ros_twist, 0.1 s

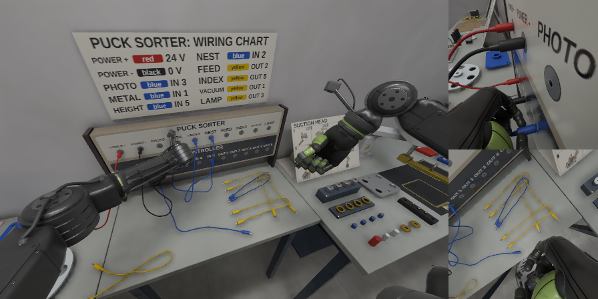R 349 -298 330, -4 87 -49, 37 -44 -82, 14, tips 17 27 106, 17 67 108, 7 43 74, -10 40 66, -21 40 59. L 642 98 134, 52 4 -85, 6 -100 -1, 0, tips 14 -35 106, 18 -56 110, 7 -45 62, -10 -43 56, -22 -42 51. Base. Head -17 36. Camera 102 -29 609, 78 -24 -59, -29 -96 0

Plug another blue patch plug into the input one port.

right_twist: {linear: {x: 0.000, y: 0.000, z: 0.000}, angular: {x: 0.00, y: 0.00, z: 0.00}}
right_gripper: {position: 0.014}
right_thumb: {thumb_x: 0.000, thumb_y: 0.000, thumb_z: 0.000}
right_index: {index_x: 0.000, index_y: 0.000, index_z: 0.000}
right_middle: {middle_x: 0.000, middle_y: 0.000, middle_z: 0.000}
right_ring: {ring_x: 0.000, ring_y: 0.000, ring_z: 0.000}
right_little: {little_x: 0.000, little_y: 0.000, little_z: 0.000}
left_twist: {linear: {x: 0.007, y: 0.008, z: 0.010}, angular: {x: 0.00, y: 0.00, z: 0.00}}
left_gripper: {position: 0.000}
left_thumb: {thumb_x: 0.000, thumb_y: 0.000, thumb_z: 0.000}
left_index: {index_x: 0.000, index_y: 0.000, index_z: 0.000}
left_middle: {middle_x: 0.000, middle_y: 0.000, middle_z: 0.000}
left_ring: {ring_x: 0.000, ring_y: 0.000, ring_z: 0.000}
left_little: {little_x: 0.000, little_y: 0.000, little_z: 0.000}
cmd_vel: {linear: {x: 0.000, y: 0.000}, angular: {z: 0.00}}
head: {pan: 0.00, tilt: 0.00}
